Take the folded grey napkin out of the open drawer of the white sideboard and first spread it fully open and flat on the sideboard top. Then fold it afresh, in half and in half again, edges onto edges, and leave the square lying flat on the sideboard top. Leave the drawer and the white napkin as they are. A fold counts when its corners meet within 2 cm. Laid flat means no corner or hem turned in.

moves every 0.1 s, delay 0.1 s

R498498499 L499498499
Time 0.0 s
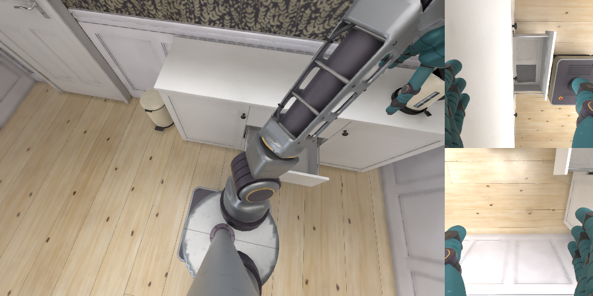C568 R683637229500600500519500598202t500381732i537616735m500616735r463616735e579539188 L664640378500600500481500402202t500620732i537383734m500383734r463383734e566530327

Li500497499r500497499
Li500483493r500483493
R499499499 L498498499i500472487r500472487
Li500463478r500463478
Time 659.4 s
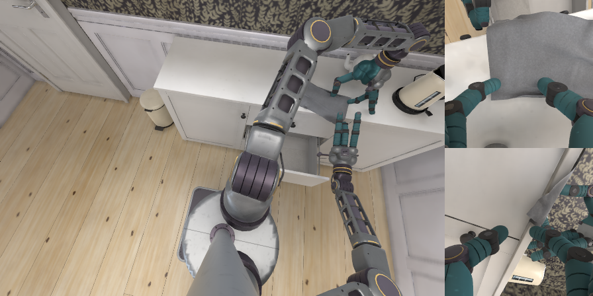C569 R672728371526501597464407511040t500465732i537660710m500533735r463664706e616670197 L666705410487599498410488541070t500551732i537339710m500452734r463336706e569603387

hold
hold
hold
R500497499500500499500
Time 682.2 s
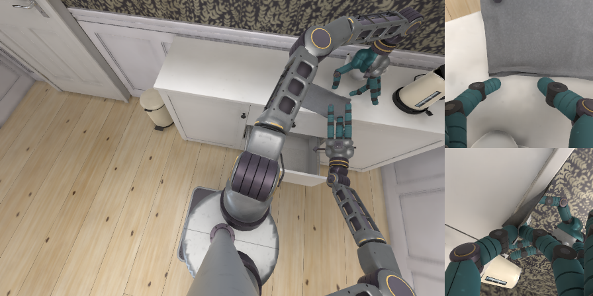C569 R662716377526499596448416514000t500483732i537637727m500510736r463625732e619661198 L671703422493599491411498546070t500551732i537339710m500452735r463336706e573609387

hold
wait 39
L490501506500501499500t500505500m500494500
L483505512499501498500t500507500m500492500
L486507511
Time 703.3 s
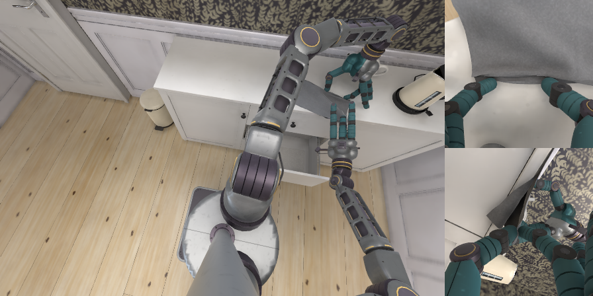C569 R661709373526499596448416514000t500484732i537639726m500510736r463625732e620656193 L665710422494599490414500551085t500558731i537339710m500444734r463336706e566611390

R497493492
R497494493
R497494494 Lt500500501
R497495495
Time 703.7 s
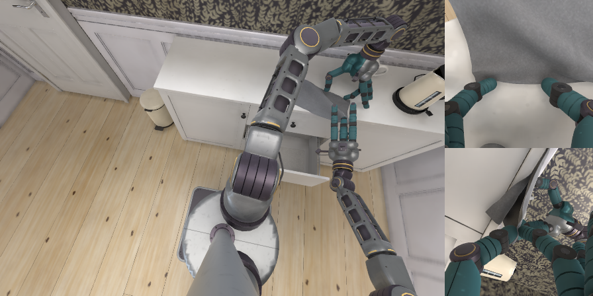C569 R661707370527500596448416514000t500484732i537639726m500510736r463625732e621655190 L665710423494599490414500551086t500558731i537339710m500444734r463336706e565611390

hold
hold
R499498499
hold
hold
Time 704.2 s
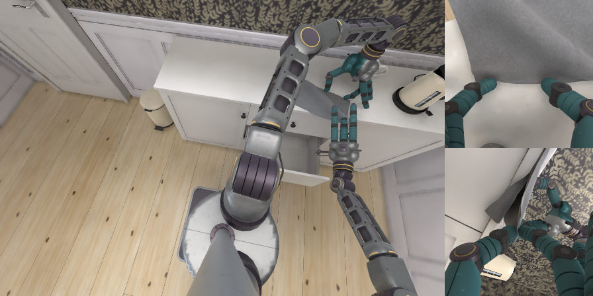C569 R661707369526499596448416514000t500484732i537639726m500510736r463625732e621655188 L665710423494599490414500551085t500558732i537339710m500444734r463336706e566611390

hold
hold
hold
hold
Lm500500501
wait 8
Lm500499500
Lm500500499
hold
hold
hold
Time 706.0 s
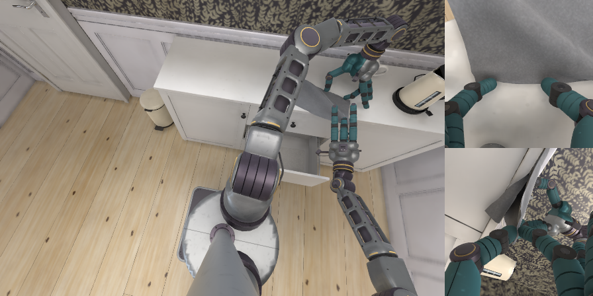C569 R661707369526499596448416514000t500484732i537639726m500510736r463625732e621655188 L665710423494599490414500551085t500558732i537339710m500444734r463336706e566611390

Lm500500501
hold
hold
hold
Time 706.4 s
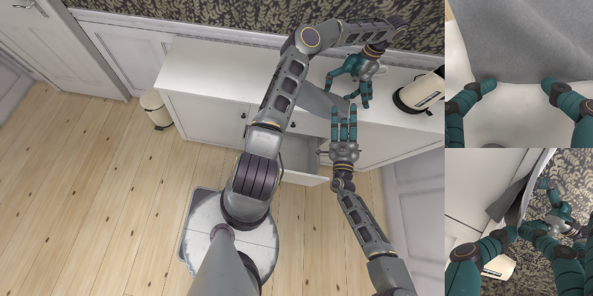C569 R661707369526499596448416514000t500484732i537639726m500510736r463625732e621655188 L665710423494599490414500551085t500558732i537339710m500444734r463336706e566611390

hold
hold
hold
hold
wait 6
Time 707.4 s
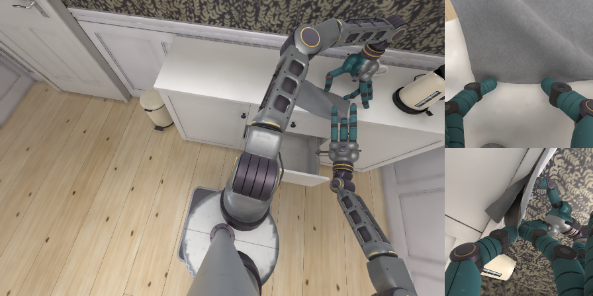C569 R661707369527499596448416514000t500484732i537639726m500510736r463625732e621655188 L665710423494599490414500551085t500558732i537339710m500444734r463336706e566611390

Lm500500501
hold
hold
Lm500500501
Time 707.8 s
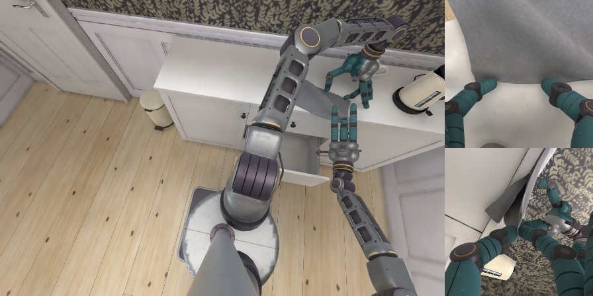C569 R661707369526499596448416514000t500484732i537639726m500510736r463625732e621655188 L665710423494599490414500551085t500558732i537339710m500445735r463336706e566611390

hold
hold
hold
hold
Lm500500499
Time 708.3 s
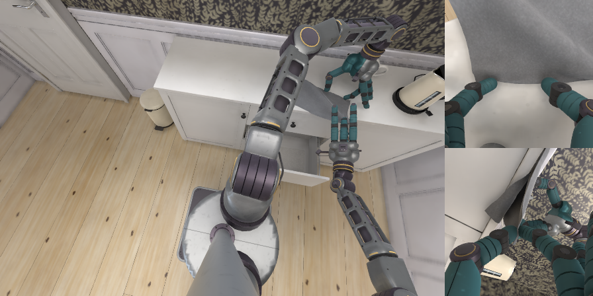C569 R661707369526499596448416514000t500484732i537639726m500510736r463625732e621655188 L665710423494599490414500551085t500558732i537339710m500445735r463336706e566611390

hold
hold
hold
Lm500500501
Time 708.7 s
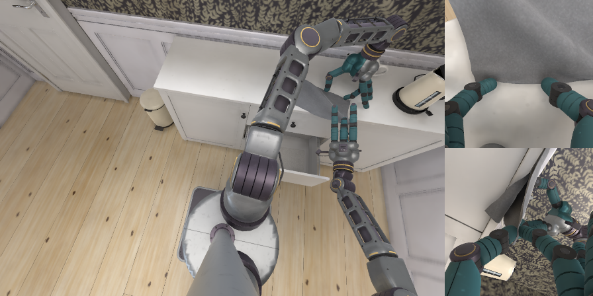C569 R661707369526499596448416514000t500484732i537639726m500510736r463625732e621655188 L665710423494599490414500551085t500558732i537339710m500445734r463336706e566611390

hold
hold
hold
hold
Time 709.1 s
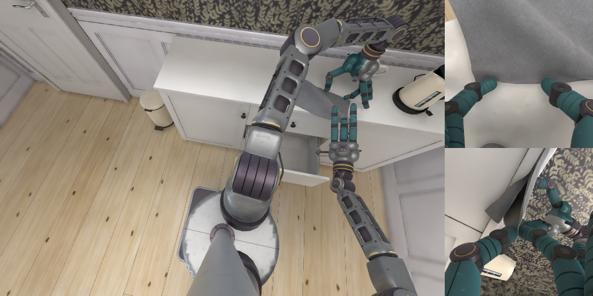C569 R661707369526499596448416514000t500484732i537639726m500510736r463625732e621655188 L665710423494599490414500551085t500558732i537339710m500445735r463336706e566611390

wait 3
R497501499
R495503498
R492504497
R491504497
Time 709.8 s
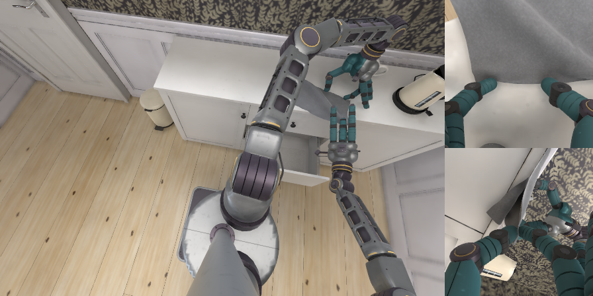C569 R660708369526499596448416514000t500484732i537639726m500510736r463625732e621655188 L665710423494599490414500551085t500558732i537339710m500445735r463336706e566611390

R491503497
R492502497
R494501497 Lm500499500
R496500498
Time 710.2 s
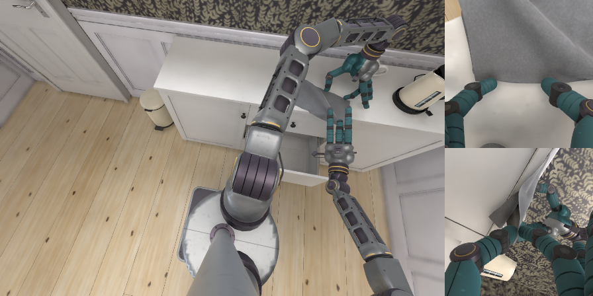C569 R656710368527499596448416514000t500484732i537639726m500510736r463625732e621657187 L665710423494599490414500551085t500558732i537339710m500445735r463336706e566611390

hold
hold
hold
hold
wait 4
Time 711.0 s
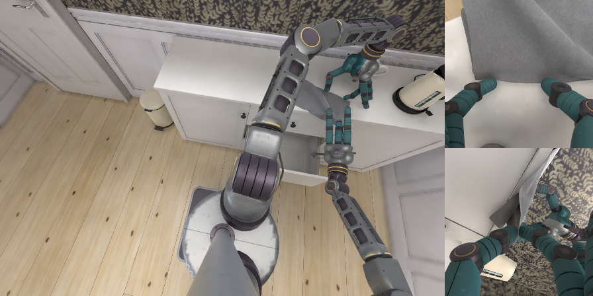C569 R656710368526499596448416514000t500484732i537639726m500510736r463625732e620657187 L665710423494599490414500551085t500558732i537339710m500445734r463336706e566611390

hold
hold
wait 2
Lm500500501
hold
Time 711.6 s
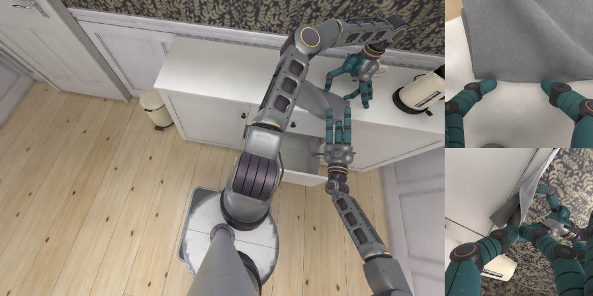C569 R656710368526499596448416514000t500484732i537639726m500510736r463625732e620657187 L665710423494599490414500551085t500558732i537339710m500445734r463336706e566611390

hold
hold
hold
hold
Lm500499500
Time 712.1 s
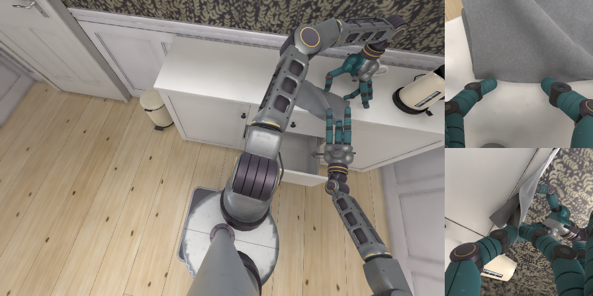C569 R656710368526499596448416514000t500484732i537639726m500510736r463625732e620657187 L665710423494599490414500551085t500558732i537339710m500445735r463336706e566611390

hold
hold
hold
hold
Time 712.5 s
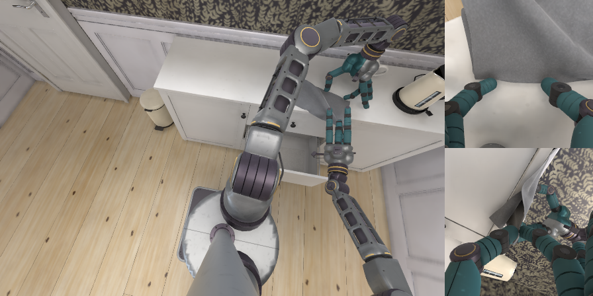C569 R656710368526499596448416514000t500484732i537639726m500510736r463625732e620657187 L665710423494599490414500551085t500558732i537339710m500445735r463336706e566611390

hold
hold
hold
hold
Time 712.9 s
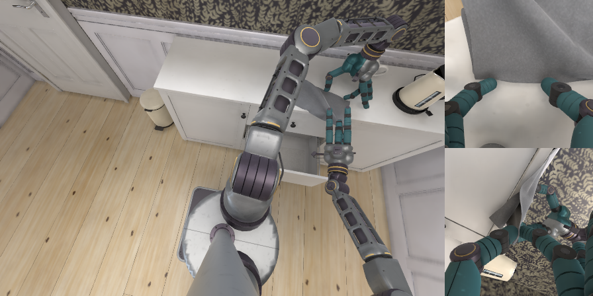C569 R656710368526499596448416514000t500484732i537639726m500510736r463625732e620657187 L665710423494599490414500551085t500558732i537339710m500445734r463336706e566611390

hold
hold
hold
hold
hold
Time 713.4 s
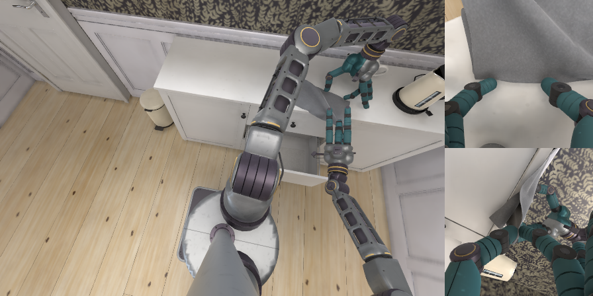C569 R656710368526499596448416514000t500484732i537639726m500510736r463625732e620657187 L665710423494599490414500551085t500558732i537339710m500445734r463336706e566611390

hold
hold
hold
hold
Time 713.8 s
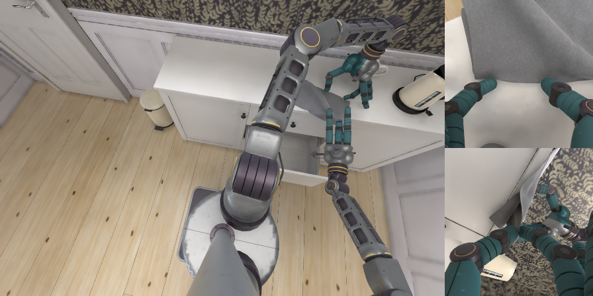C569 R656710368526499596448416514000t500484732i537639726m500510736r463625732e620657187 L665710423494599490414500551085t500558732i537339710m500445734r463336706e566611390

hold
hold
hold
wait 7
L499497499
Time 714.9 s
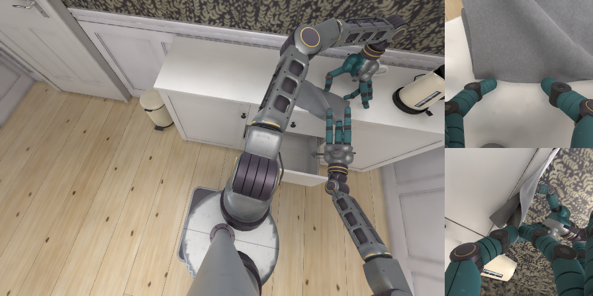C569 R656710368526499596448416514000t500484732i537639726m500510736r463625732e620657187 L665710423494599490414500551085t500558732i537339710m500445734r463336706e566611390

L499492500
L498486498
L497482495
L495485490502499502500m500501500
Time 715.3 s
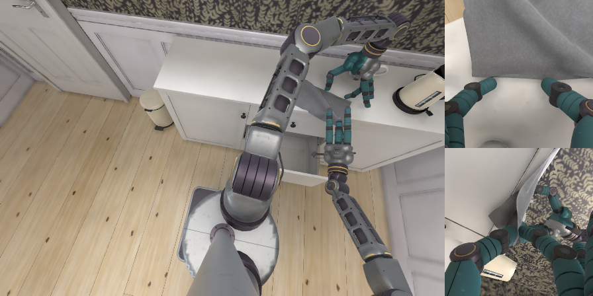C569 R656710368526499596448416514000t500484732i537639726m500510736r463625732e620657186 L664707422494599490414500551086t500558732i537339710m500444735r463336706e565610390

L493491485503498504500
L492496482503498504500
L492497482503499504500
L493497485502499503500
